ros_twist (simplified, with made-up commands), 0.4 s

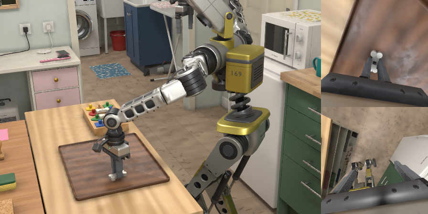R 378 -278 346, 0 0 -100, 0 -100 0, 110. L 144 624 19, 0 0 -100, 94 -34 0, 17. Base. Camera -745 1698 800, 51 -78 -36, -84 -54 -3

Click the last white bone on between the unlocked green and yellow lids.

right_twist: {linear: {x: 0.000, y: 0.000, z: 0.000}, angular: {x: 0.00, y: 0.00, z: 0.00}}
right_gripper: {position: 0.110}
left_twist: {linear: {x: 0.029, y: -0.030, z: 0.077}, angular: {x: 0.00, y: 0.00, z: -0.01}}
left_gripper: {position: 0.000}
cmd_vel: {linear: {x: 0.000, y: 0.000}, angular: {z: 0.000}}
